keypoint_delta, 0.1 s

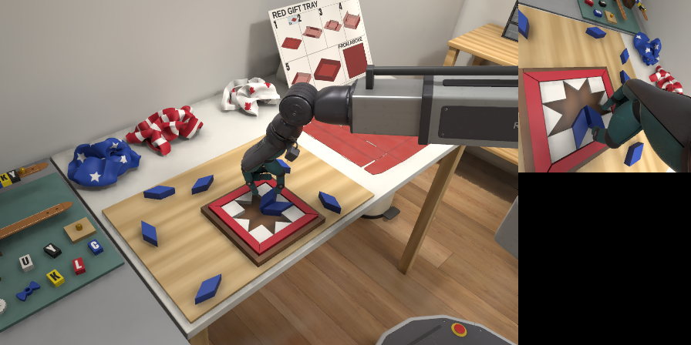R 42 628 696, 27 96 -1, -95 27 17, 18, tips 15 21 122, 15 74 123, 7 36 86, -8 32 78, -19 33 70. Base. Camera 1492, 3 64 77, 100 -4 0

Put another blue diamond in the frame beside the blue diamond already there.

R494501500505498500514498499t500499500i500501500m500499500r500500499l501500500 B500500500
